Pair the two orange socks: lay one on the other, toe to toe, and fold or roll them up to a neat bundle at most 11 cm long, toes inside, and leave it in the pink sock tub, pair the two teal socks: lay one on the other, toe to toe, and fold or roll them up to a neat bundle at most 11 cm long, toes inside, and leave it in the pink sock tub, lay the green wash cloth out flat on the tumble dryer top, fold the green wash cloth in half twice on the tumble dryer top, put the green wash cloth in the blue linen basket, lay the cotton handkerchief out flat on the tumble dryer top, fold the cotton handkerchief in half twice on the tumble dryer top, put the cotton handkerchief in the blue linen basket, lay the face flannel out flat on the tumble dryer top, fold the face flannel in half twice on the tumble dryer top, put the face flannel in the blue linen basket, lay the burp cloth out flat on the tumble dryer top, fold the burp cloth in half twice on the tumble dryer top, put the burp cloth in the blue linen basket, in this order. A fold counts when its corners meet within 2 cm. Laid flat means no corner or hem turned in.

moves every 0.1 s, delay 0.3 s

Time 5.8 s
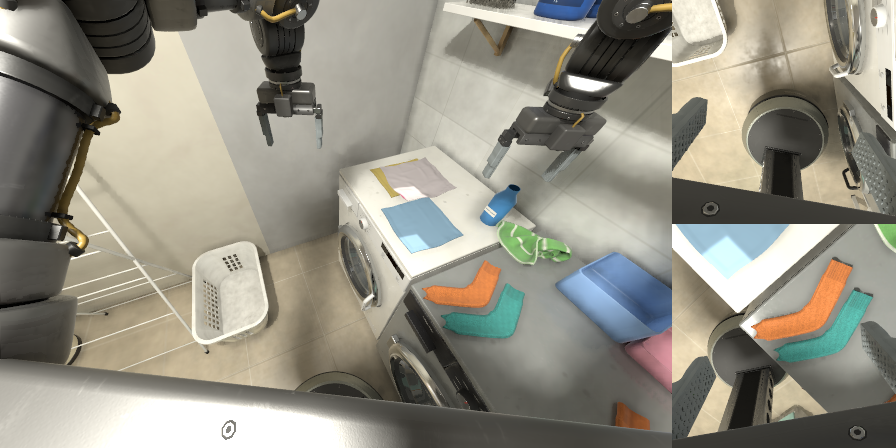C550 R595575345500600500600500491110e621501287 L476575375500600499600500491110e441504321 E505550

B502500471
R503502503 L503502503 B502500461
R503502503 B503500452
R503500499 L503499500 B504500444
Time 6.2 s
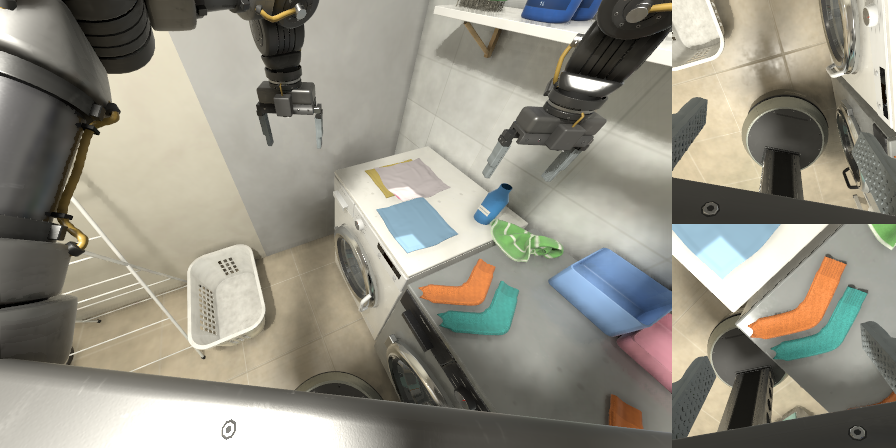C549 R595573345500600500600500491110e621501292 L476574376500600500600500491110e441505324 E505550

B505500436
B505500430
B505500426
R500501500 B506500422
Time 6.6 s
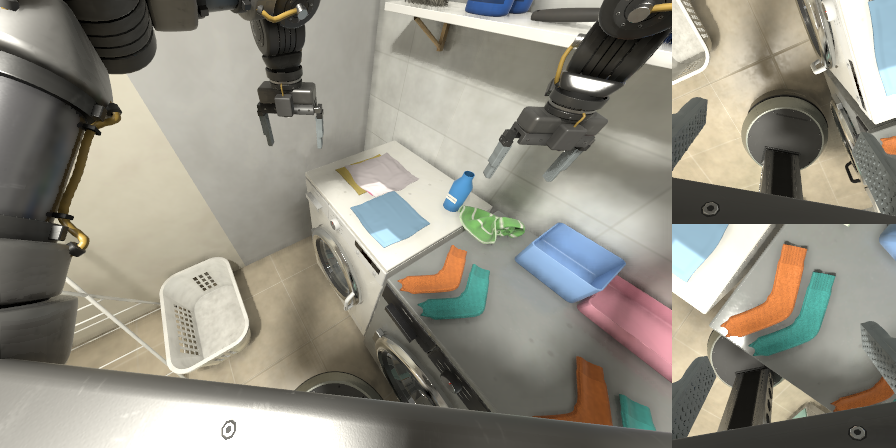C550 R596574345500600500600500491110e620501292 L476574375500600500600500491110e440504321 E505550

B506500420
L501500500 B506500419
B506500420
L500499498 B506500420
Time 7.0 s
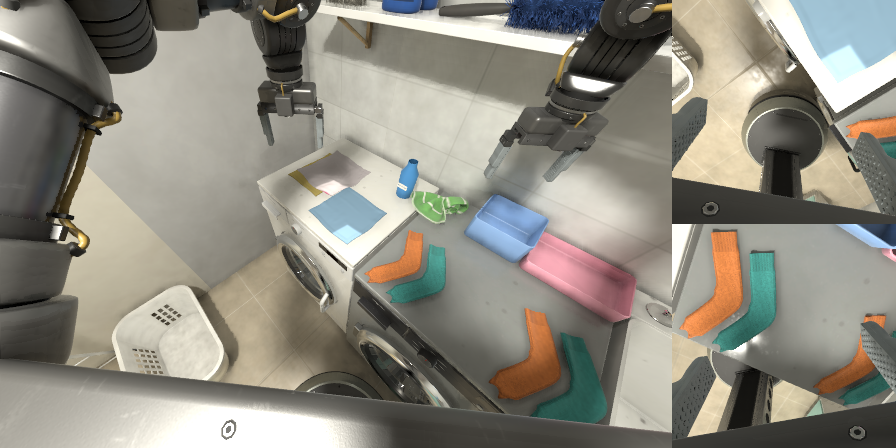C550 R596574345500600500600500491110e619501292 L476574376500600500600500491110e439504321 E505550

B506500423
B506500428
L499500500 B505500435
B504500441
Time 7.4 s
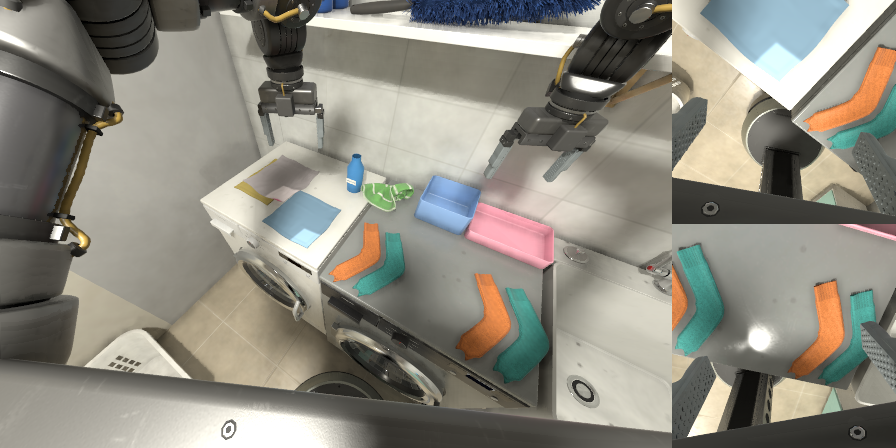C549 R596574345500600500600500491110e619501293 L476574376500600500600500491110e439505322 E505550

B504500449
R499499500 B503500459
L498500500 B503500467
L497500500 B502500478
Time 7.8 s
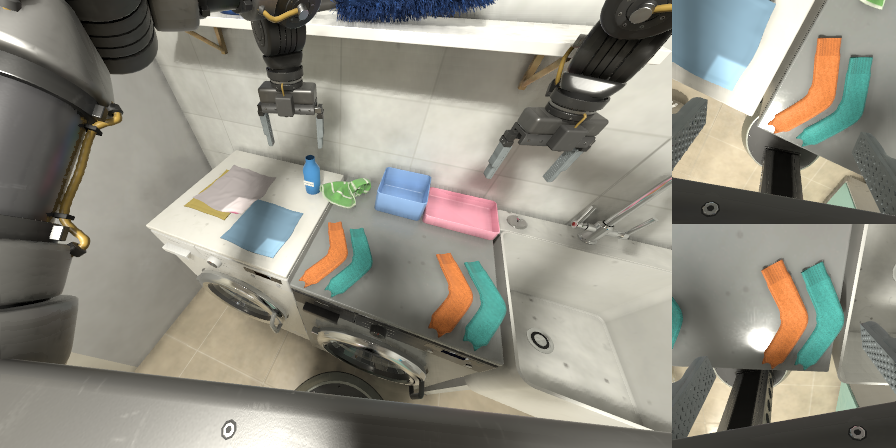C550 R596574345500600500600500491110e620501291 L476574376500600500600500491110e440505322 E505550

R498500500 B501500489
R497499500 L497500500
R497499500
hold
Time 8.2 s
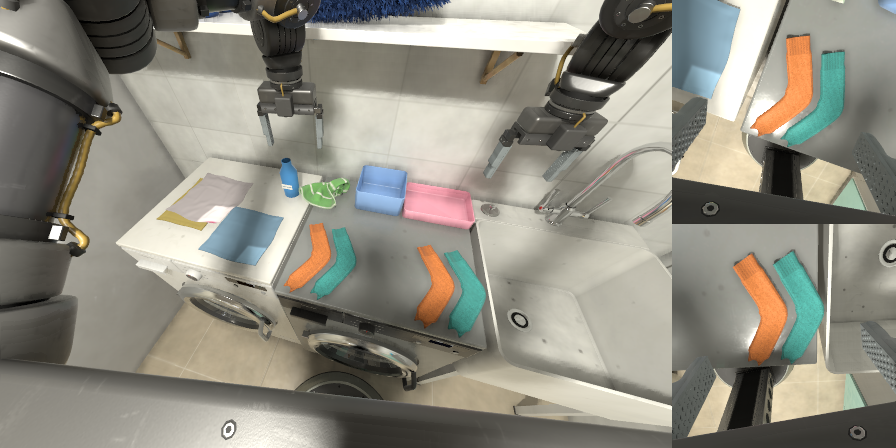C550 R595574345500600500600500491110e621501290 L476574375500600500600500491110e441505323 E505550

hold
hold
R495502498500499500500e498496499 L501503500500502500500
R487505496501497500495e496493498 L500506501501504500495
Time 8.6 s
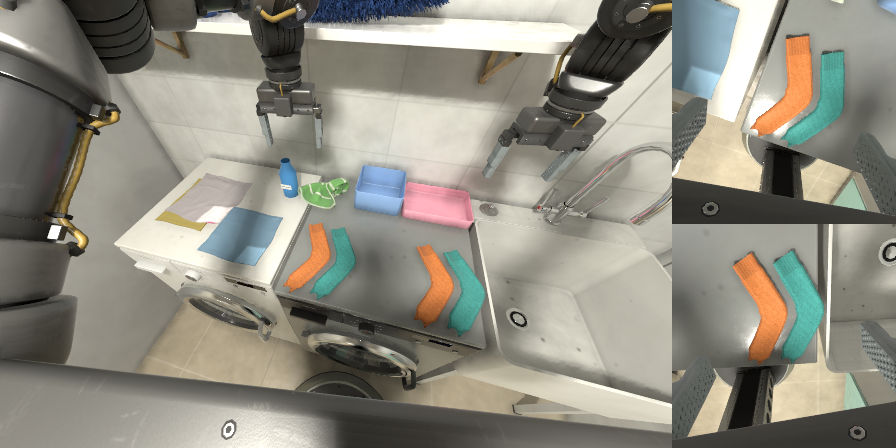C549 R595574345500600500600500491110e621501290 L476574376500600500600500491110e442504324 E505550

R474508494502495500500e493490498 L499512502501506499500e494499500
R465512491502494500490e491493501 L499516502501509499491e492499499
R460515490502492501500e491498506 L500519502502511499500e491503502
R458517490502491501496 L501521503502511499495e490508504
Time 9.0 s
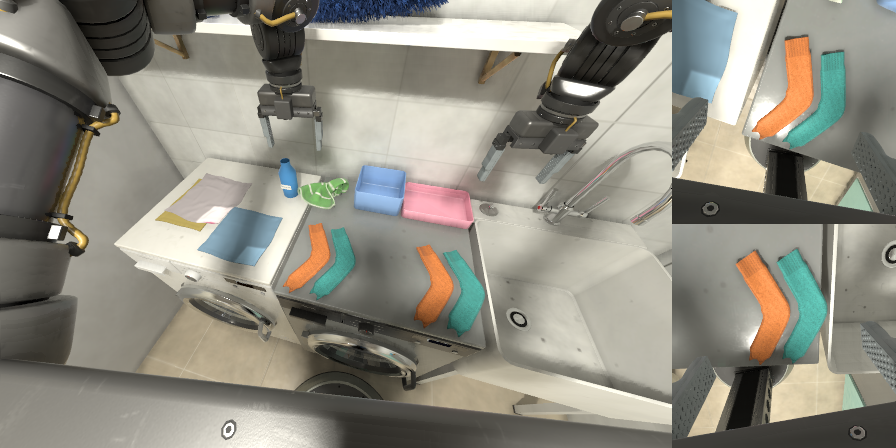C549 R591576344500600501600500494106e620500289 L476576376500600501599500488105e441505324 E505550

R459517490502491501500 L502522504502512499500
R459518490502492501495 L502522504502512499496
R459518490502492501500 L502521503502512498500
R458518490502491501495 L501521502502512498495
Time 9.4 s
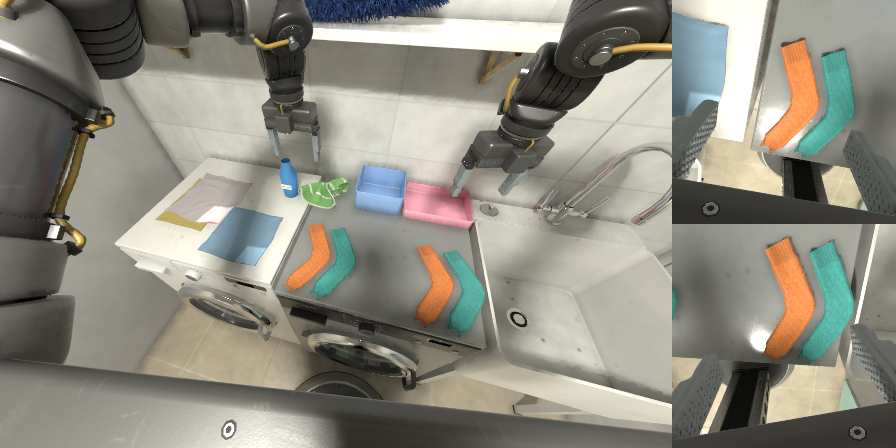C549 R575582340500600504600500506096e616498292 L476584377502600503596499472095e438506325 E505550

R457519490502490501500 L500522502502512499500
R458520491502491501495e474505518 L500522503503512499495
R458520491502491501500 L501523503503513499500
R460520492502491501495 L501522502502513499495
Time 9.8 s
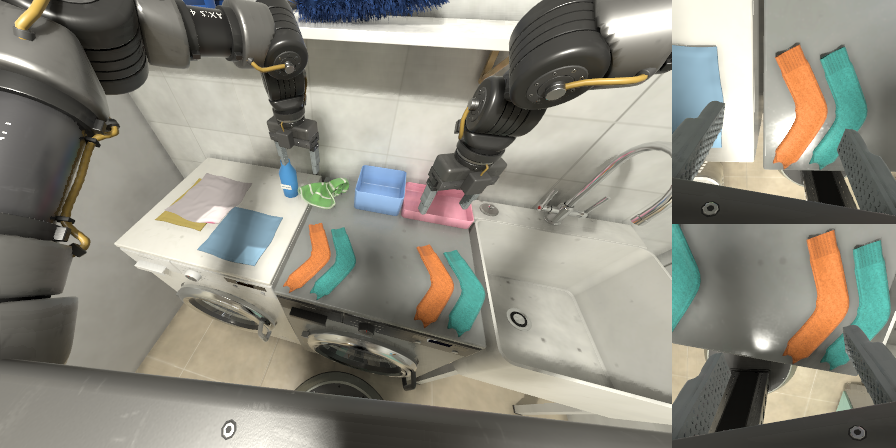C549 R557590336498600507598501518086e609501298 L477593378504600505590498456086e435511327 E505550

R459521492502490501500 L502523502502513499500
R459522492503490501495 L502524502502513499495e496511504
R460523493503490501500 L501523502502513499500e496509503
R460523493502490501496 L501523502502513498496
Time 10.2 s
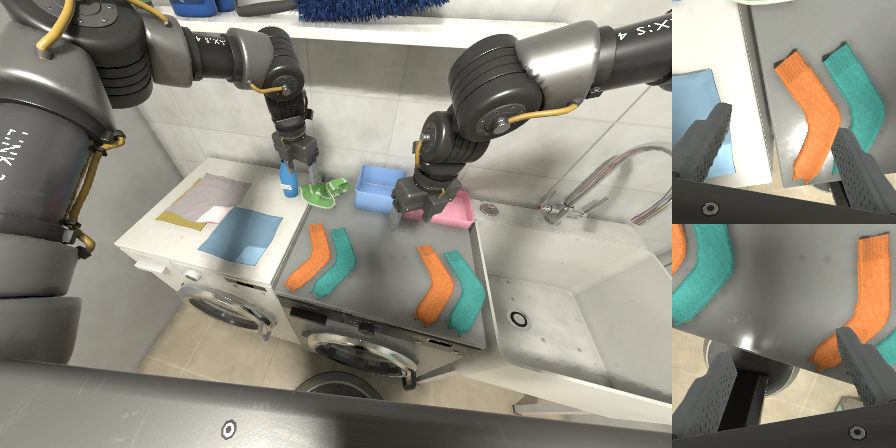C549 R540598332496600509595501531076e598504306 L477603380507600507580499440076e432516329 E505550

R460523494502491501500 L501524501502512498500
R461524495502492501497e463515512 L501525501502511498496
R461525495502493502500 L501524501502510498500
R461525495502493502496 L502524501501509498496
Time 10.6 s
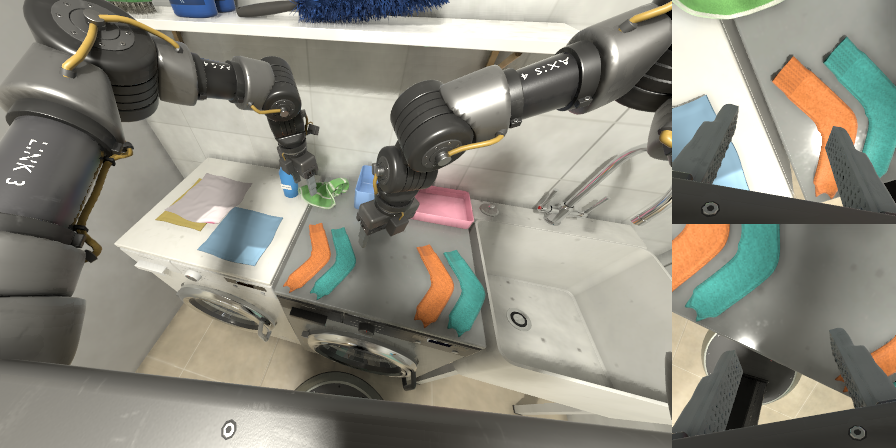C549 R523608329494599512589500545067e583510314 L478613380510599508567499425067e431521331 E505550

R461526495502493502500 L503524501501509498500e494522505
R462526495502493502496 L503525501501510498496e493525505
R463527496502492502500 L502525501501510498500
R463528496503492502497 L502526500501510498496
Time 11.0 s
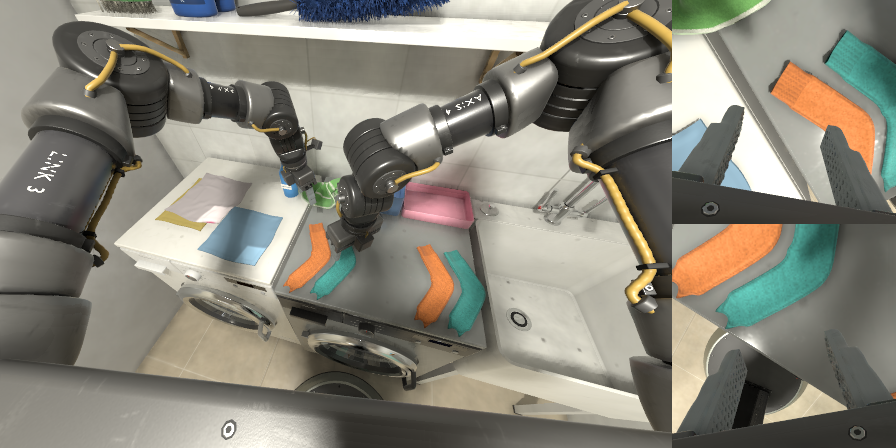C549 R506619327491599513584500554060e567518319 L479624381514599509555499416059e429527333 E505550

R464528497503493502500e471536504 L503525500502509498500
R464529496502493502496e477549505 L504525500502509497496
R464530497502492502500e480554503 L504525500501510497500
R466530498502492502496e480550499 L504525500501510498496e500524502
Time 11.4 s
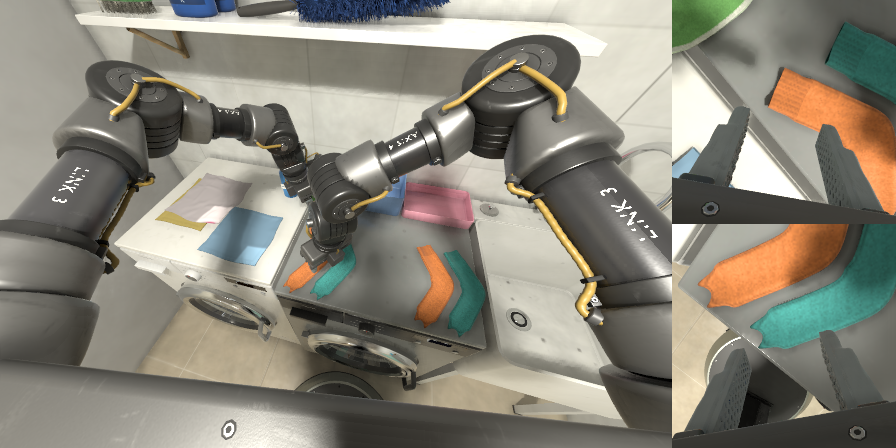C550 R490631325487598515577500563053e553528321 L480635381518598508542499409051e428537335 E505550

R467530499502493502500 L504524500501510498500
R470528499502493501500e477533493 L503523499501509498500
R478522499502495501500e484526494 L502518499501507498500
R486514499502497501500e491515496 L502511499501504499500
